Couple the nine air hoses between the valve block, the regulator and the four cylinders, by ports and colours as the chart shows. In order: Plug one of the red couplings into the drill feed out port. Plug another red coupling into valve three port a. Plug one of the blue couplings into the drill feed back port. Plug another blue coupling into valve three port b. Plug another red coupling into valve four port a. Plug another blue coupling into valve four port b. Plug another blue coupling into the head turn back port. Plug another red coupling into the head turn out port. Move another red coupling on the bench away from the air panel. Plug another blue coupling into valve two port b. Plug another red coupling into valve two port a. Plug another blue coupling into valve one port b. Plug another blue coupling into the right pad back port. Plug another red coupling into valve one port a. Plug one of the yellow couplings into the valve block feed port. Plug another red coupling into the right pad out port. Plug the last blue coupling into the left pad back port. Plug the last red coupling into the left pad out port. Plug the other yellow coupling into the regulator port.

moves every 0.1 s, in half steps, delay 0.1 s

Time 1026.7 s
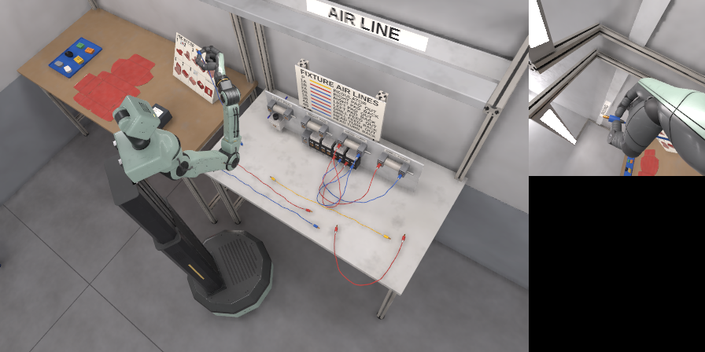C559 R373803592414476545546501589001t523541628i525567631m508554575r486551567e388900511

hold
hold
hold
hold
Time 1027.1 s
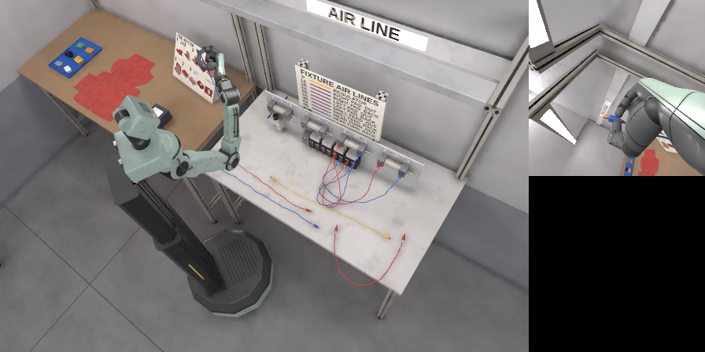C559 R373803592414475545546501589001t523541628i525567631m508554575r486551567e388900511

hold
hold
hold
hold
